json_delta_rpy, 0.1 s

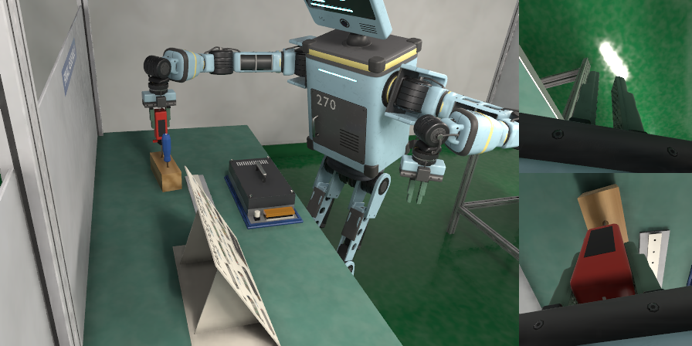R 603 -387 202, 0 1 -100, -96 29 0, 42. L 263 451 184, 0 1 -100, -60 80 0, 16. Base. Camera 1329 960 806, -60 -66 -46, -76 65 6

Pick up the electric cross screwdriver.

{"right": {"position": {"x": -0.3, "y": 0.4, "z": 15.6}, "grip": 0.29}}
